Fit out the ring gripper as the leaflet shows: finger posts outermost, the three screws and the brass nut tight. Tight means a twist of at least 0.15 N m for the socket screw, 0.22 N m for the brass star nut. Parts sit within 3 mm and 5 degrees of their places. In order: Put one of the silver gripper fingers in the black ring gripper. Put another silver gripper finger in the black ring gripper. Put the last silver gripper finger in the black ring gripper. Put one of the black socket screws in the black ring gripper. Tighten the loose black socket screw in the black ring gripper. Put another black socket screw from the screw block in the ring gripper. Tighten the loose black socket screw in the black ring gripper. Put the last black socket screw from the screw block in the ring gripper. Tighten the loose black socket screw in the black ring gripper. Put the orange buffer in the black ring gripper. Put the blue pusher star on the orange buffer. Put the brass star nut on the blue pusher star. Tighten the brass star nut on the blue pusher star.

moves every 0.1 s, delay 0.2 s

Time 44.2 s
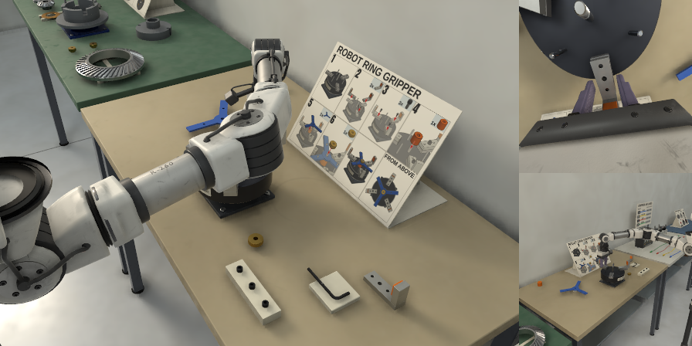C537 R501669507500600500449500586040e495606416

R518470471500515500500e511481471
R527485458500521500510e518488459
R530496453500523501500e518492455
R530503452500524501500e516495455
R530507452500524500500e514498456
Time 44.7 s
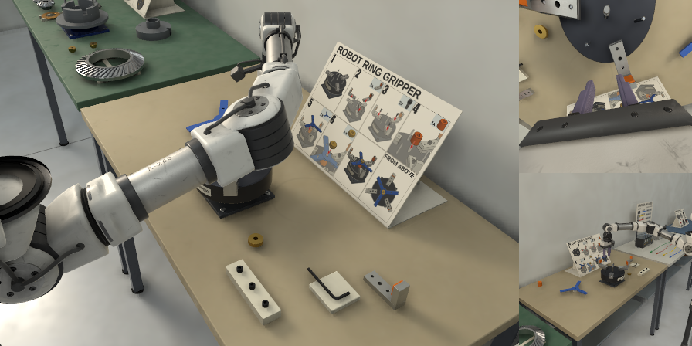C537 R508654497501600500466500594040e499597406

R530509453500523500500e511498456
R530511454500523500500e509501459
R530513454499523501500e506501461
R529514454500523501500e505503462
R529515454500523500500e503503463
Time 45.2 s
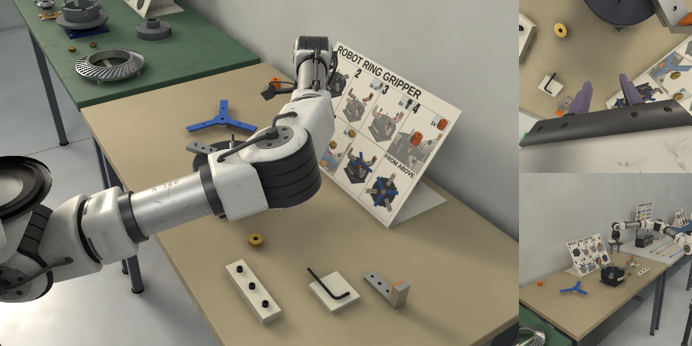C537 R524657472501600500508499600050e506596383

R529516454500523500500e501503464
R529517454500523500500e500504466
R529517454500522500500e499505467
R528519455500522500500e499507471
R528520456500522500500e499508475
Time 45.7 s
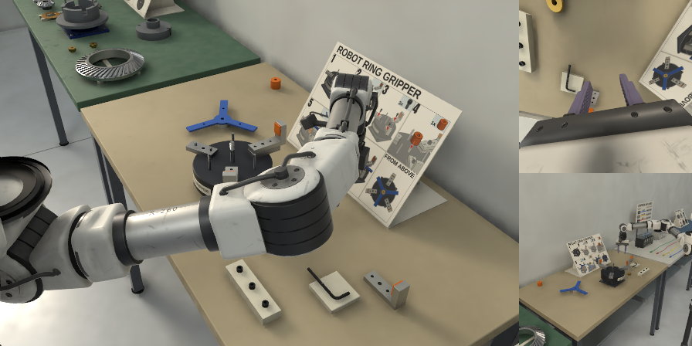C537 R539665449500600500548500588050e508598364

R527521457500522500500e498509476
R526521460500520500500e498510479
R521521467500516500500e498510483
R515518477500511500500
R508512487499506500500
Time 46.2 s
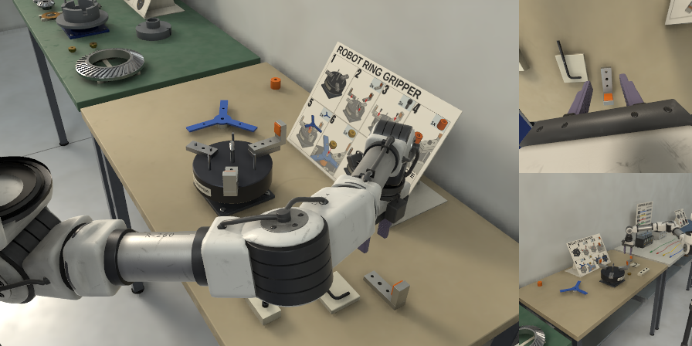C537 R555677425500600500579500561050e507603348

R503506495499503500500
hold
hold
hold
hold
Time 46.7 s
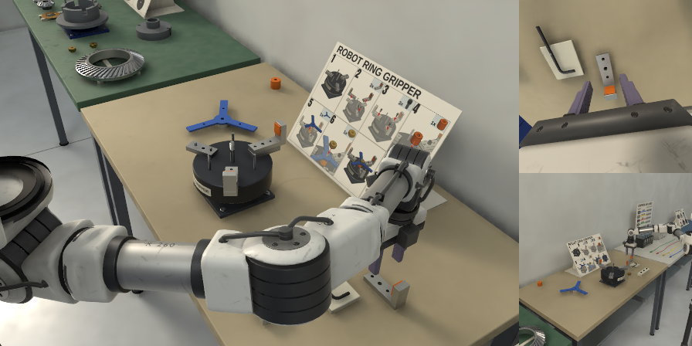C537 R558681420500600500584500554050e507605347

R502510498
R503521496
R503532496
R501534498e502517501
R501530499e501512502
R500521500
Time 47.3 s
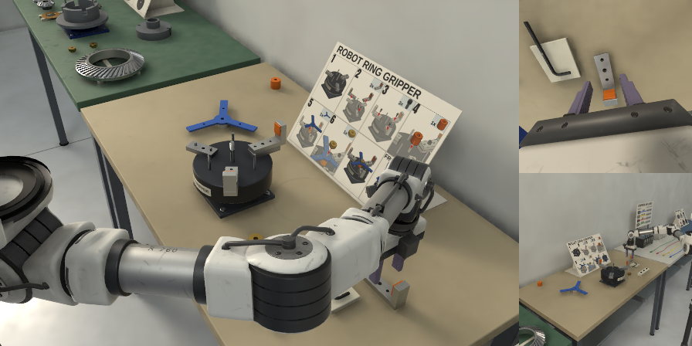C537 R559691419500600500584501554050e508611347

R500511500
hold
hold
R500500500500500500460
R500500500500500500460
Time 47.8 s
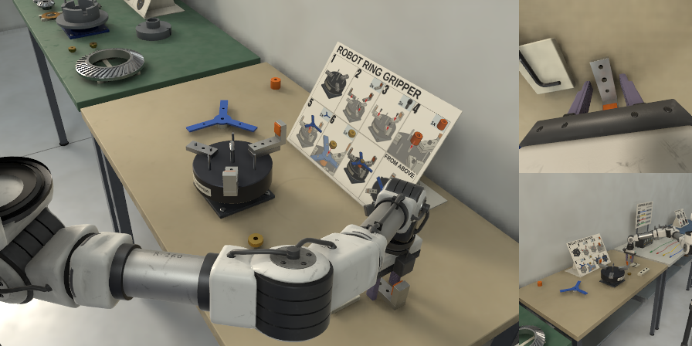C537 R559698419500600500584500554050e508614348

R500500500500500500460
hold
hold
R500500500500500500460
hold
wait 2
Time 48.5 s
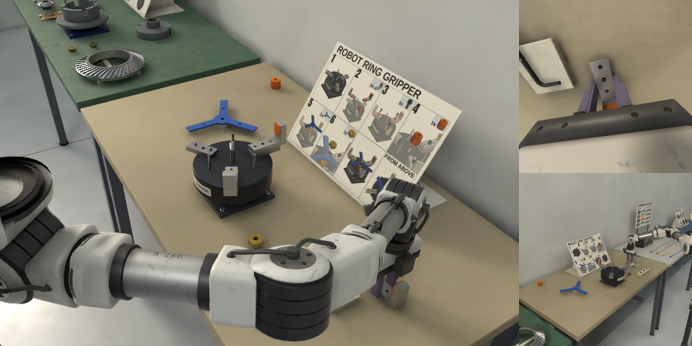C537 R559698419500600500584500554028e508614348

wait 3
R498493502500498500500
R495485505500495500500
R489477510500489500500
R484474515500483500500
R481477518500480500500e499485503
R482482517500481500500e500488505
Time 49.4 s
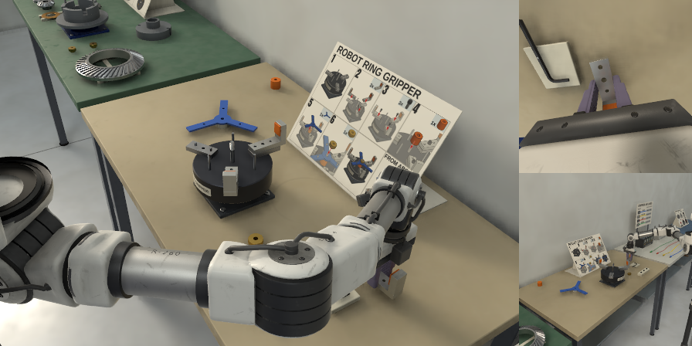C537 R555690423500600500575500566028e508610348

R489490510500488500500e500493503
R496496504500495500500
hold
hold
R489491509500489500500
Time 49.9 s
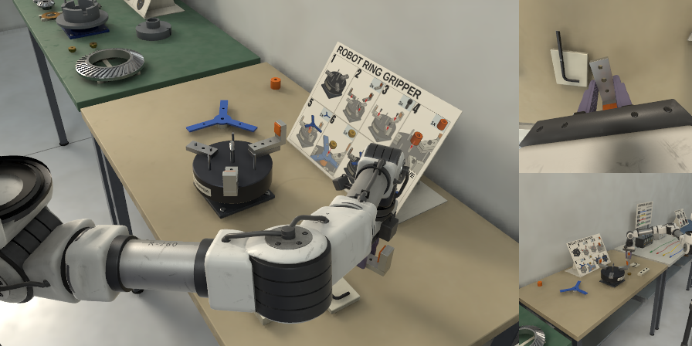C537 R550685427500600500562500579028e507606349

R478483520500477500500
R468477530499467500500e500487512
R464476533499461500500e501487517
R461475536500458500500e501489518
R461476536500458500500e501491519
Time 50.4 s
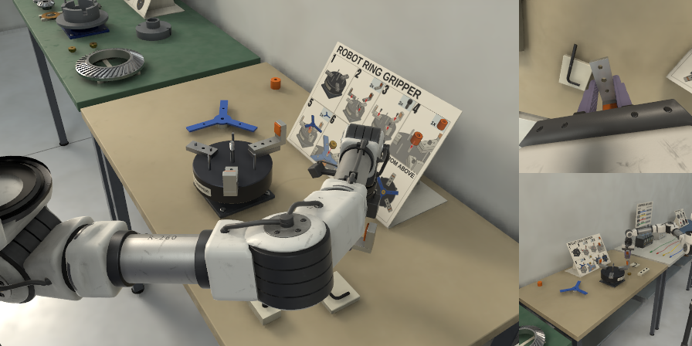C537 R540678436500600500531500595028e508604351

R460478537500458500500e502494525
R460480537499458500500e501494526
R460481537499457500500e501496530
R460481537500456500500e500496532
R459482538500456500500e499497534
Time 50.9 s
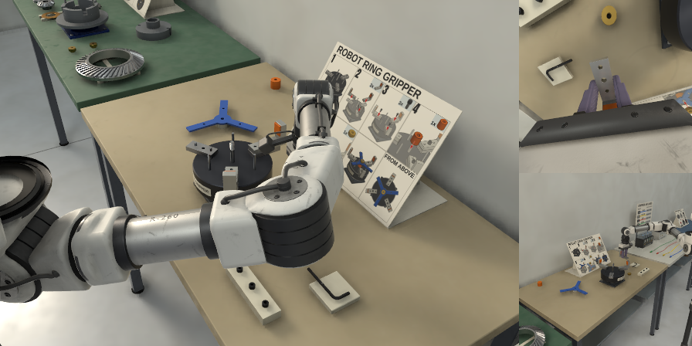C537 R517666456501600500449500586028e508599366

R458484538500456500500e497497537
R458485538500456500500e496500538
R459486538500456500500e494501540
R458488538500455500500e492501542
R458490539500455500500e490503543
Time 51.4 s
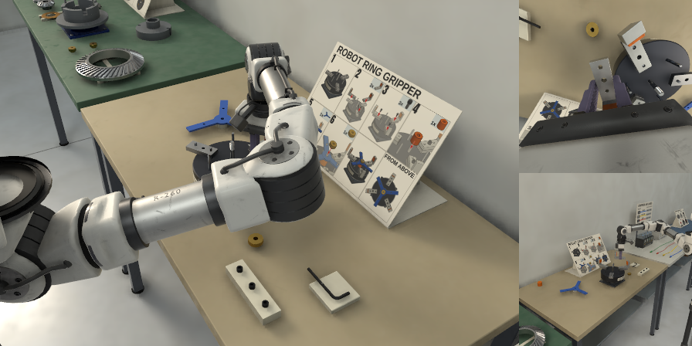C537 R496658476500600500403500523028e506598385

R458493539500454500500e487503545
R458497539500454500500e484505546
R458502539500455500500e482507544
R459508538501456500500e481510542
R464518533501461500500e482514537
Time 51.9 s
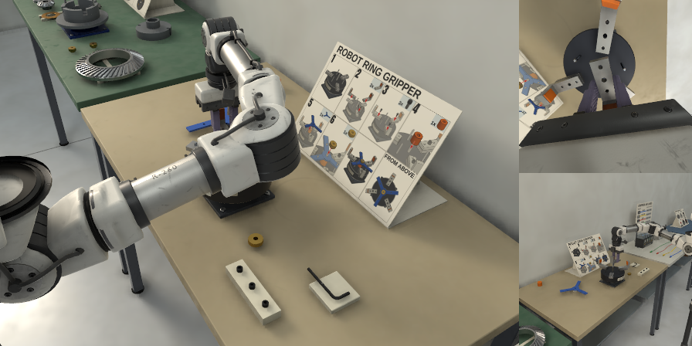C537 R474655495500600499417499445028e499600408

R471527527501469499500e485519530
R483529516500481499500e491517518
R493524507500491500500e497512507
R499513501
R500505500
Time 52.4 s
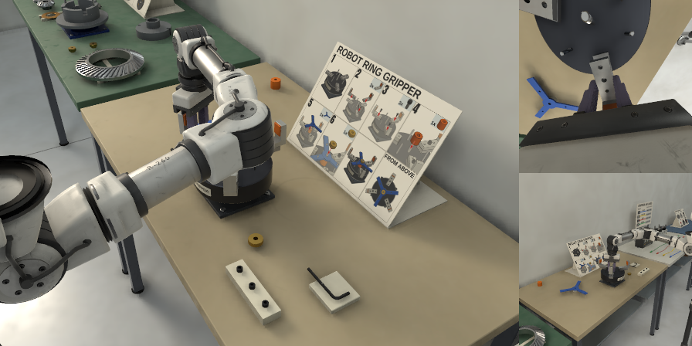C537 R461667507500600499451500413028e492608422

hold
R500499500
hold
hold
hold
R500499500
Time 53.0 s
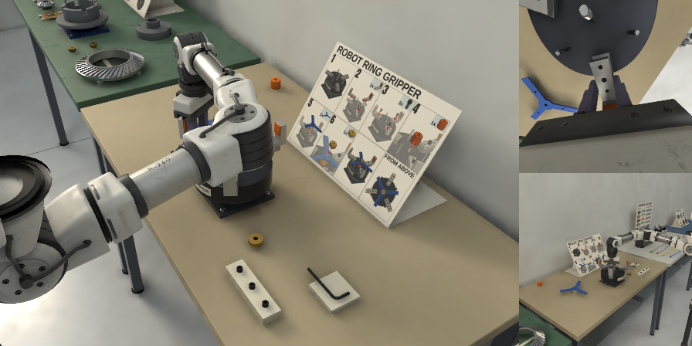C537 R461668507500600500451500413028e492608422

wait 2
R500501499
R500504498
R500505498500501500500
R500505499
R500505500
R500506500
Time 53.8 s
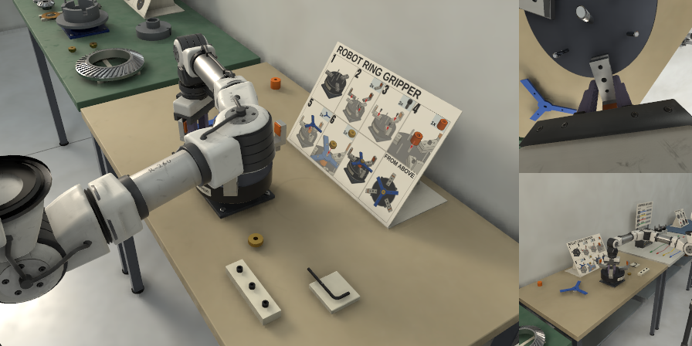C537 R461670506500600500451500413028e493609421

R500506500
R500506500
hold
hold
R500502500500500500515
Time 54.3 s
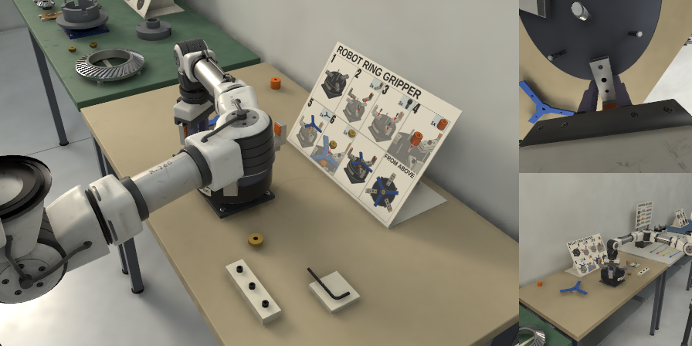C537 R461673506500600500451500413028e493611421

R500502500500500500512
hold
hold
R500498500
R500488500
R501477497500499500500e501485495
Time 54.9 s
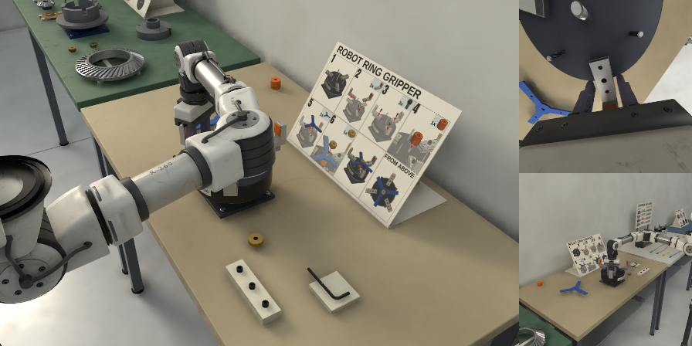C537 R461673506500600500451500413040e493611421

R505471484500494500500
R510469468500488500488
R514473457500483500500
R515477452500481500500e521489455
R515483449499480500500e519491453
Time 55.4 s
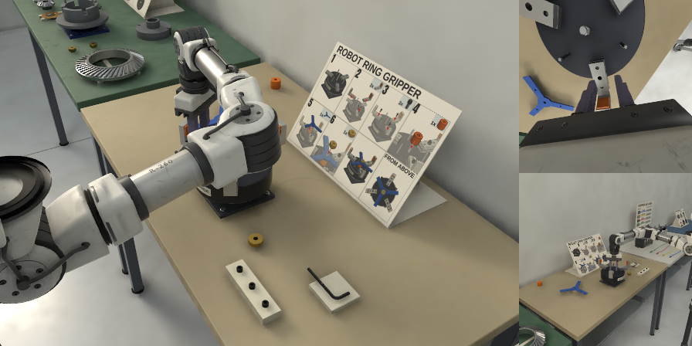C537 R464661498500600500461500408028e498604411

R516486448499480500500e517494451
R517489447499480500500e515498449
R517492446499480500500e513502447
R517497446499479500500e510506447
R517502446499479500500e507508445
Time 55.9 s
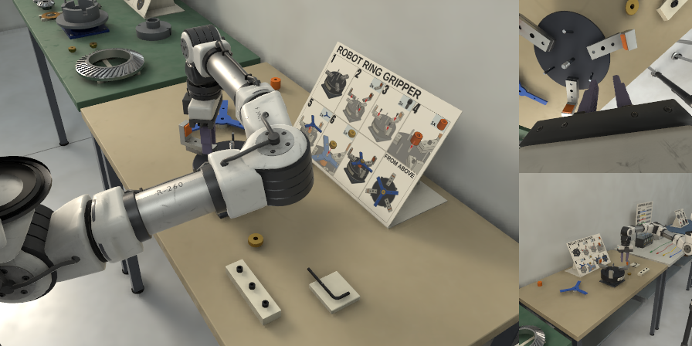C537 R472652472500600500495500400028e507602385

R517507447499479500500e504512444
R517513448499480500500e501517444
R516522451499481500500e498522446
R515530455499483500500e495524448
R512538462499486500500e493525457
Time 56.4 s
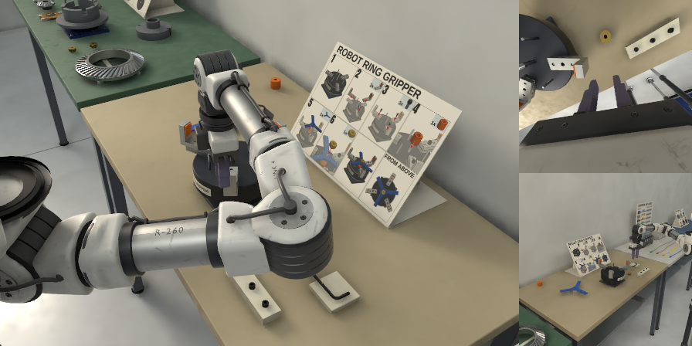C537 R481655444500600500532500405028e509609356

R509545470499489500500e493526466
R506548480499492500500
R504547488500495500500
R503538495
R501526498
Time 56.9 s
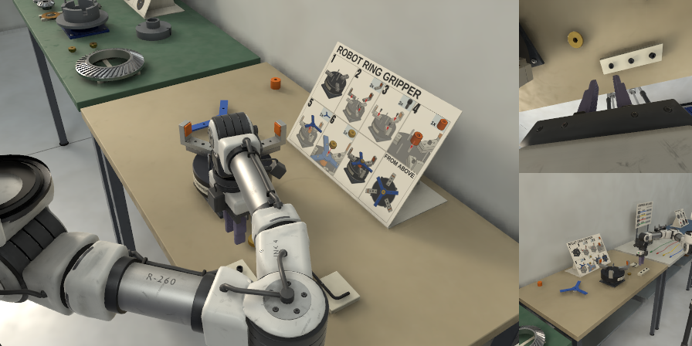C537 R486677429500600500551500414028e506623340

R500513500
R500505500
hold
hold
R502506497e499499497
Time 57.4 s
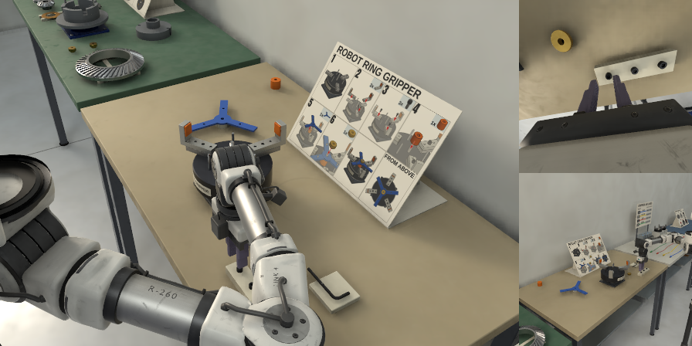C537 R487687428500600500552500414028e505627339

R503513495
R503516496
R501513499
R500508500
hold
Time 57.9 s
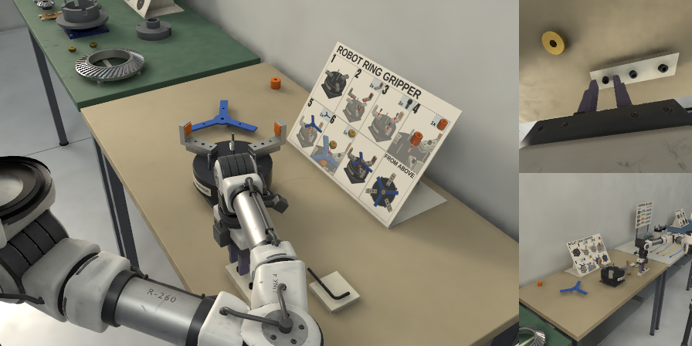C537 R488692427500600500552500414028e504629337

hold
R500500500500500500472
hold
hold
hold
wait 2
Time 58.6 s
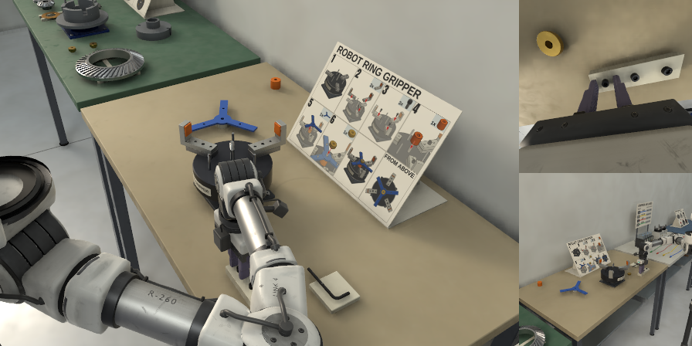C537 R487693427500600500552500414016e504629337

hold
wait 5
R500490500
R500479501
R500471502500499500500
R499470503499498500500
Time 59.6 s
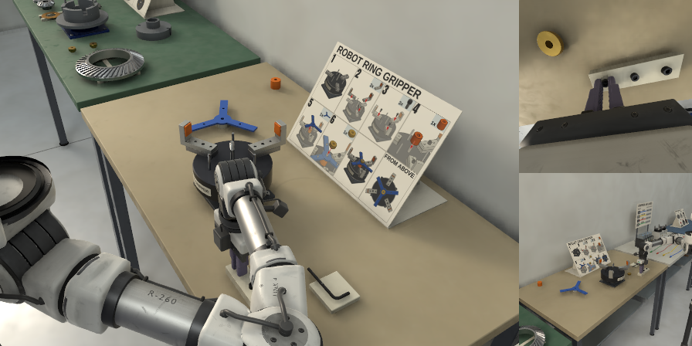C537 R487692427500600500552500414011e504629337

R499479502
hold
hold
hold
hold
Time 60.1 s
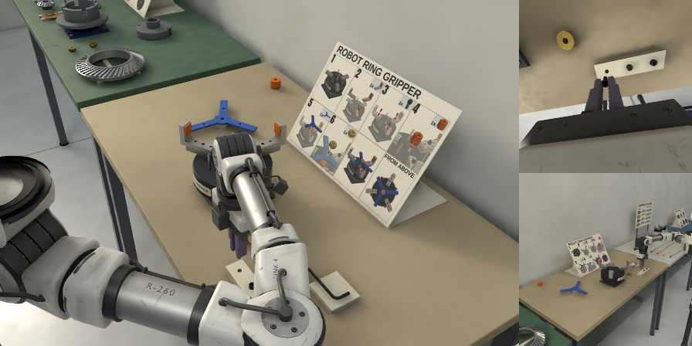C537 R487680427500600499553500415011e505623339

R499485507500495500500e503490508
R498468515500490500500
R497457524500484500500
R496455531500479500500e509478534
R496456538500474500500e508476542
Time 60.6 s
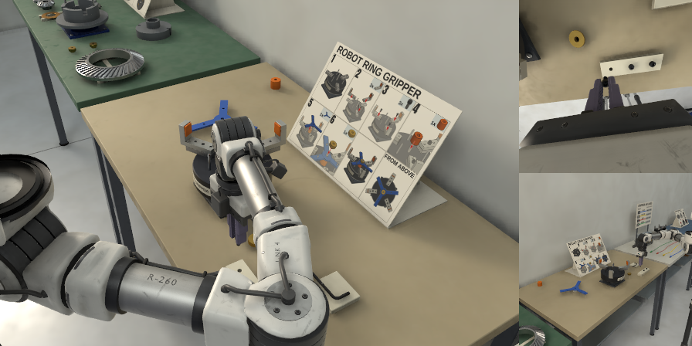C537 R487670433500600500564500423011e507618345

R495459543500472500500e506478547
R494465546500469500500e503482552
R493471550500467500500e501487553
R493483553500464500500e498494555
R494497553501464500500e496502551
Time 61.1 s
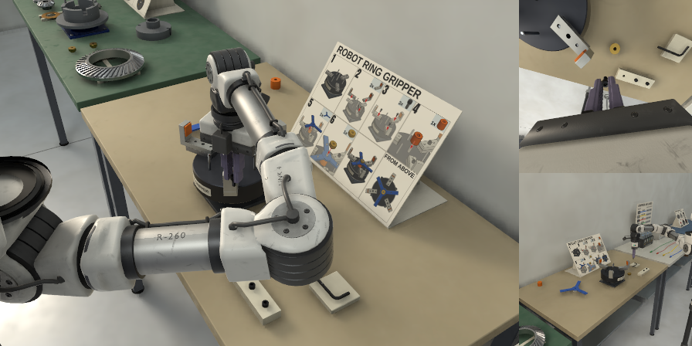C537 R484650455500600499594500465011e510607370

R496518543501471500500e496510539
R498535530501480500500e498519524
R499537515500489500500e500519510
R500529505
R500516500
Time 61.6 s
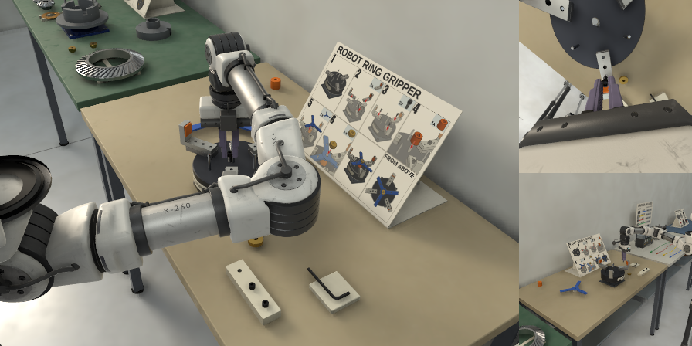C537 R481659474500600499600501510011e508613388

hold
R500501500
hold
R500500500500499500500
R501501501500495500500
R501502501500491500500
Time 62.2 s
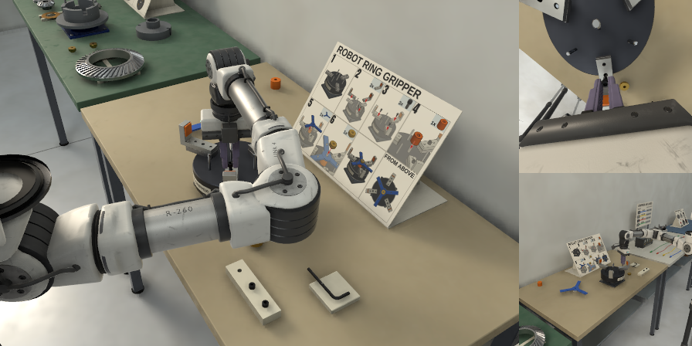C537 R481663474500600499599500511011e508615388

R501504501500492500500
R500504500
R500504500
R500505500
R500506500
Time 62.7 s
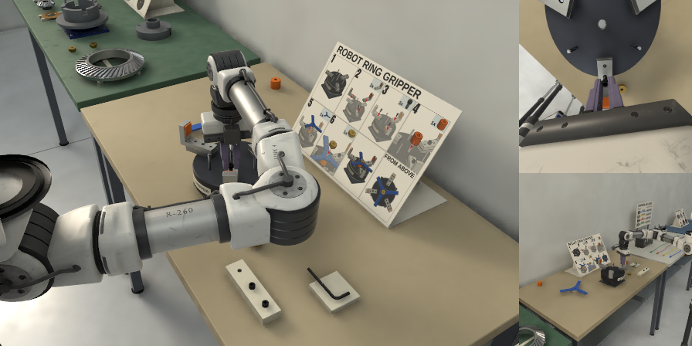C537 R482665475500600500598500520011e508616389

R500507500
R500508500
R500508500
R500505500
hold
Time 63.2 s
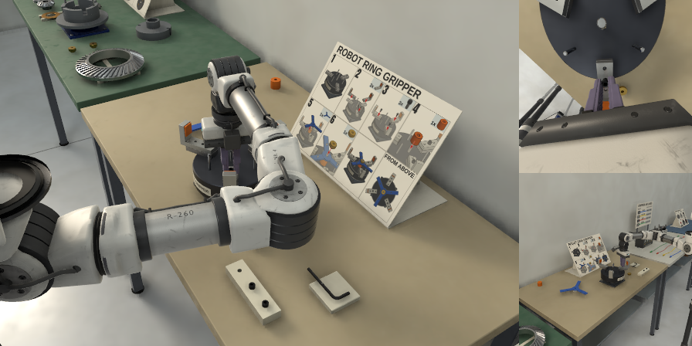C537 R482668475500600499598500520011e508618388

hold
R500502500501525500500
R500502500501550500500
R500502500500562500500
R500502500500563500500
R500501500500563500500e500489499
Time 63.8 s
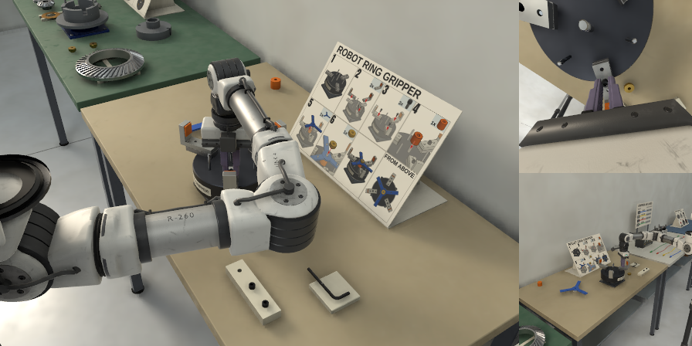C537 R482669475500600500599500487011e508619388

R500501500500563500500
R500501500500563500500e500494500
R500501500501563500500e500499500
R500501500501563500500
R500501500501563501500e500498499
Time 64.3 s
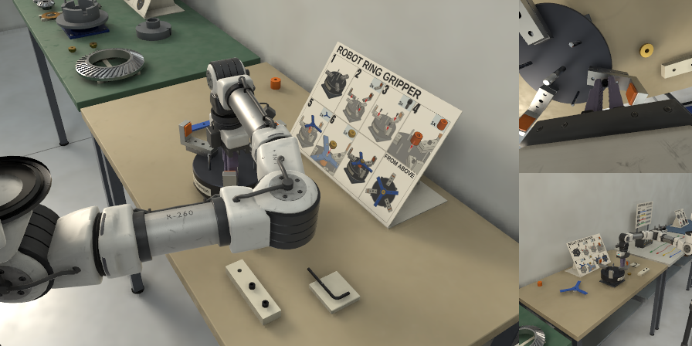C537 R481669475500600500520500402011e508617388

R500501500500562501500
R500501500500562501500e500499500
R500501500500563500500
R500501500500563500500e500498500
R500501500501562501500e500496499
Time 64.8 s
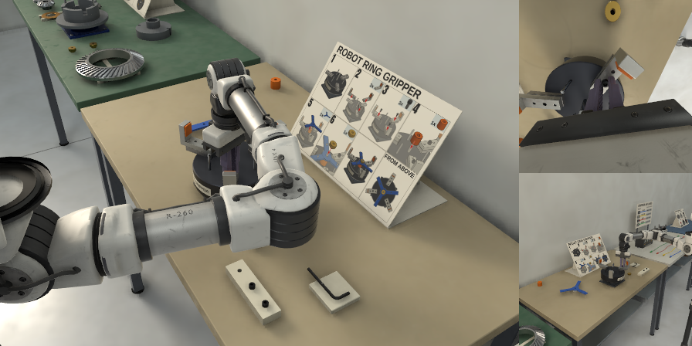C537 R482669475500600500421500439011e508617388

R500501500501562501500
R500501500500563501500e500499500
R500501500500563501500
R500501500500563500500e500498500
R500501500501562500500e500496499
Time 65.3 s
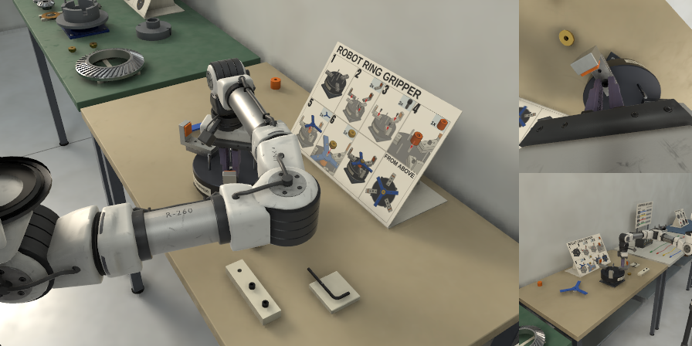C537 R482669475500600500411500545011e508615388

R500501500501562500500
R500501500501562501500e500497499
R500501500501563501500
R500500500501563500500e500497499
R500500500500563500500
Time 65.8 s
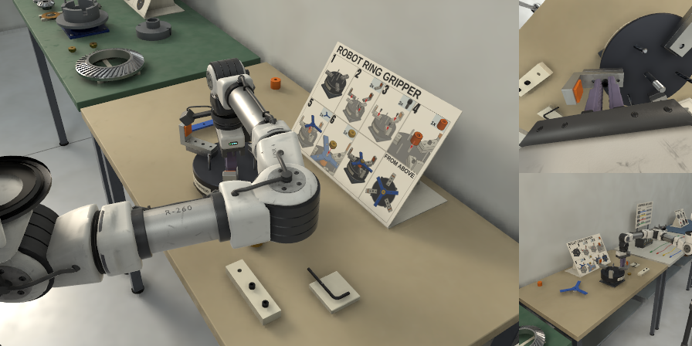C537 R482669475500600500502500600011e508614388

R500500500500558500515e500496499
R500500500501537500511
hold
hold
hold
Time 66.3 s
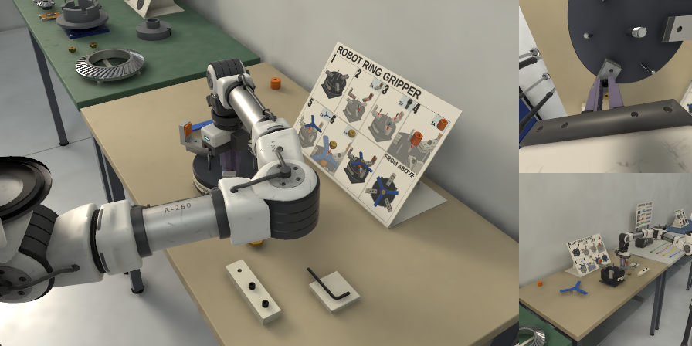C537 R482669475500600500579500561011e508612388

hold
hold
hold
R500500500500475500500
R499501501499450500500e500502501
R499501501499439500500
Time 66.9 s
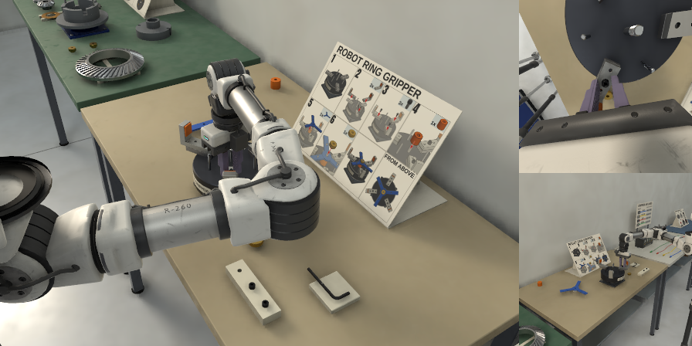C537 R482669475500600500571500571022e508613387

R500500500500438500500e500501500
R500500500500437500500
R500500500500437499500e500501500
R500501500500438499500
R501500500499438499500e500503501
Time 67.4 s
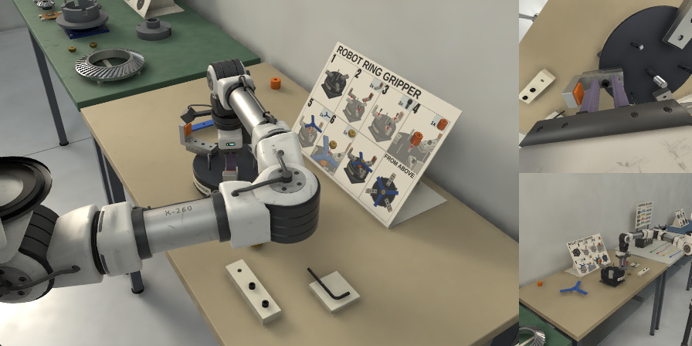C537 R481669475500600500479500598022e508614388

R500500500499438500500
R500500500499437500500e500500500
R500501500500437500500
R500500500500437499500e500501500
R500500500500438500500
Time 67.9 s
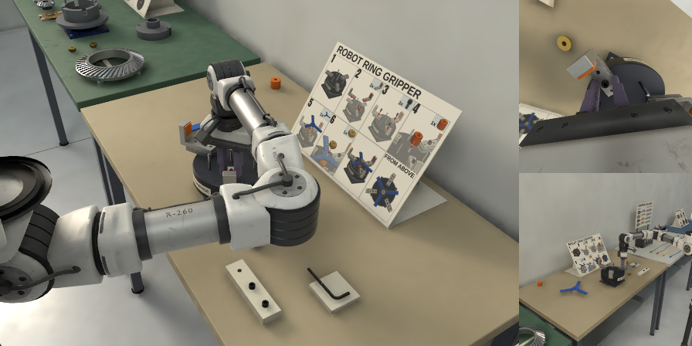C537 R482669475500600500403500523022e508616388

R500500500499438500500e500499500
R500501500499438499500
R500500500500437499500e500499500
R499500500500437500500
R500500500500437500500
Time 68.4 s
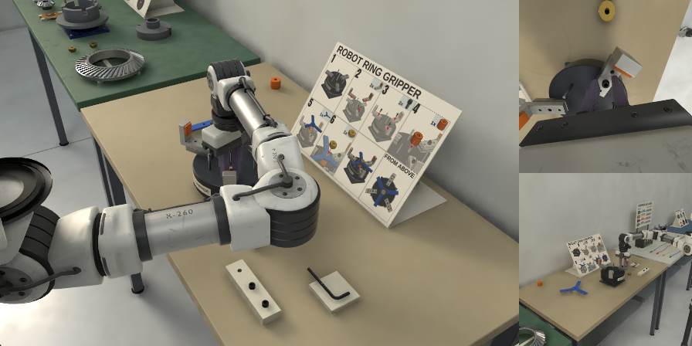C537 R482669475500600500446500416022e508617388

R500501500500438500500e500503500
R500501500500438499500
R500500500500438499500
R500500500499437499500
R501500500499437500500
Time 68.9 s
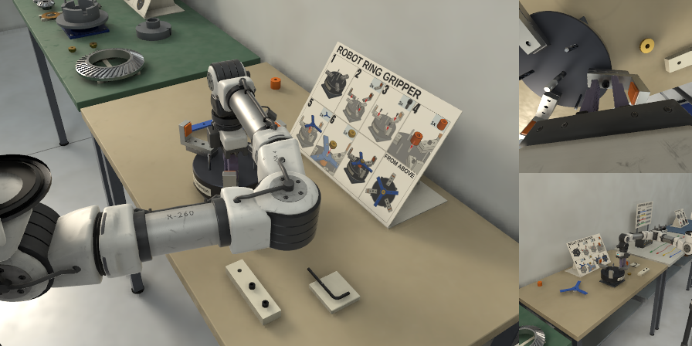C537 R481669475500600500552500414022e508619388

R500500500500437500500e501496500
R500500500500438500500
R500500500500442499478e501496500
R500501500500462500500
R500500500500485500500
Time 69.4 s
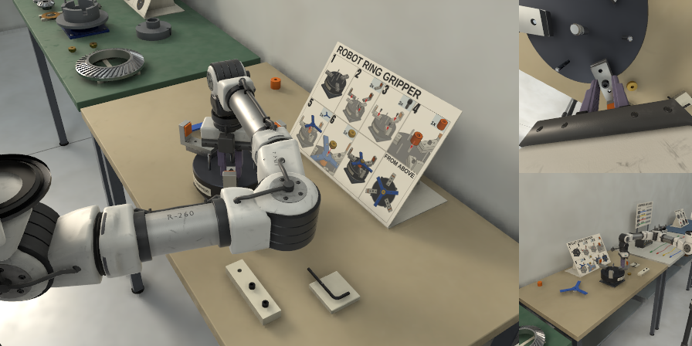C537 R482669475500600500600500498022e508618388

hold
hold
hold
R500500500500504500500
R500500500500525500500
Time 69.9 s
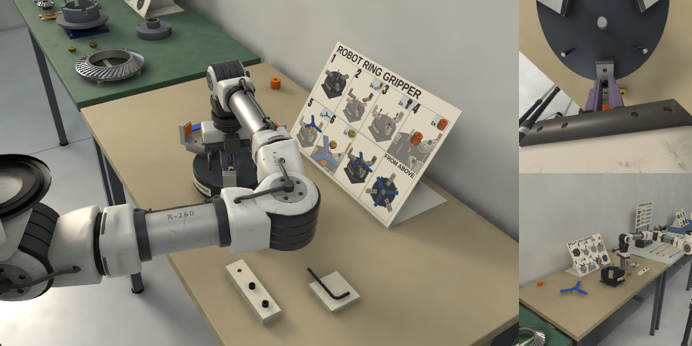C537 R482670475500600500598500521012e508618388

R500500500500548500500e501499500
R500500500500560500500
R500500500501562500500
R500500500501562500500
R500500500501562501500
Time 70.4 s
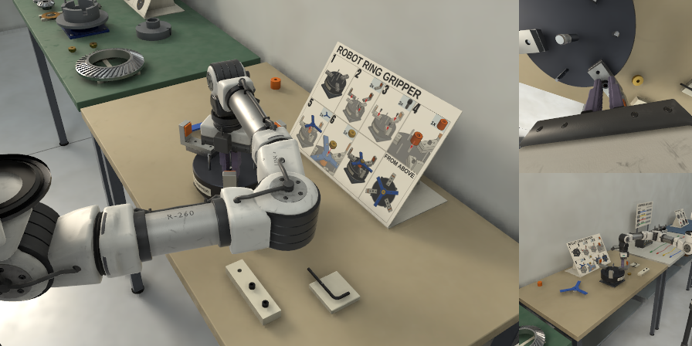C537 R482670475500600500584500445012e508619388

R500500500500562501500
R500500500500563501500e500488499
R499500500501563500500
R500500500501563500500e500491499
R500500500500562500500
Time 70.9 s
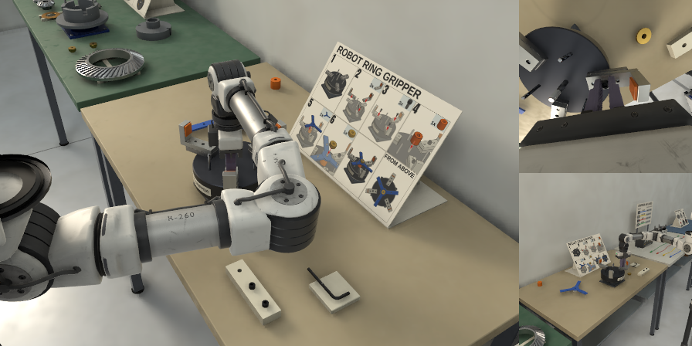C537 R482670475500600500498500400012e508619388

R500500500500562501500e500499500
R500500500501563501500
R500500501501563500500e500498500
R500500501500562500500e500497500
R500500501500562500500
